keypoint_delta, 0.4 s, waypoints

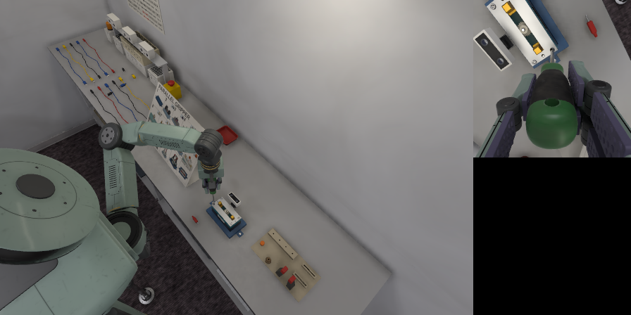R -63 871 509, 0 100 0, -99 0 -11, 30. Base. Camera 1094, 2 81 59, 100 -3 0

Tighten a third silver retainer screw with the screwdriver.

R500492500471499497530499503 B500500500
